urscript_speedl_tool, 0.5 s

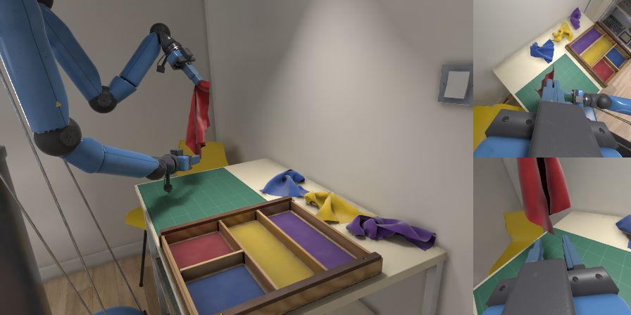R -194 361 1145, 38 18 91, 92 0 -38, 40. L -148 80 1201, 58 77 -28, -44 0 -90, 2. Base. Camera 1286, -2 31 95, 100 7 0

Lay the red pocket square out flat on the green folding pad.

speedl(in_tool([-0.001, 0.004, 0.077, 0.13, -0.03, -0.03]), a=5) # right
rq_move(146) # right
speedl(in_tool([0.000, 0.000, 0.000, 0.00, 0.00, 0.00]), a=5) # left
rq_move(247) # left
set_base([0.000, 0.000, 0.000])
